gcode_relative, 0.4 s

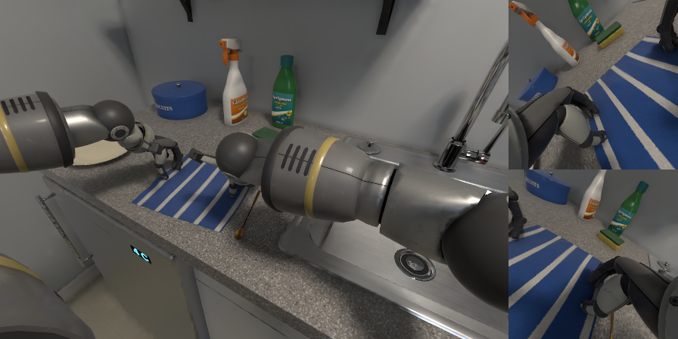R 610 306 923, -1 27 -96, 98 17 4, 29, tips 13 19 104, 20 61 106, 5 60 104, -8 34 56, -18 33 50. L 577 482 928, 2 0 -100, -98 -17 -2, 29, tips 13 -18 104, 20 -60 105, 5 -60 105, -8 -34 56, -18 -33 50. Camera 253 44 1291, 70 42 -58, 52 -86 0

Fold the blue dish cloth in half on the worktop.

T1 G91 G1 X0.4 Y-0.9 Z4.5 A0.0 B0.0 C0.0 S31.6
T1 M100 (thumb) -0.1 -1.4 0.5
T1 M100 (middle) 0.1 1.2 0.1
T2 G91 G1 X0.5 Y0.5 Z-4.4
